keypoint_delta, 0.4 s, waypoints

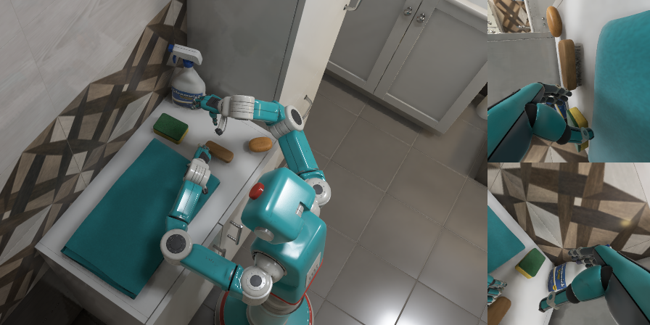R 5 1301 803, -18 98 10, -82 -21 53, 63, tips 10 -8 81, 14 69 82, 3 70 83, -8 70 80, -19 69 68. L -15 1466 750, -46 79 41, -67 0 -74, 50, tips 10 -1 82, 14 -61 83, 3 -61 83, -8 -61 80, -19 -62 71. Camera 1513, 8 89 45, 100 -9 0

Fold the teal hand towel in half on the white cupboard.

R500500500 L500522500496501497503501503t500500501i500500500m500501500r500500500l500500500
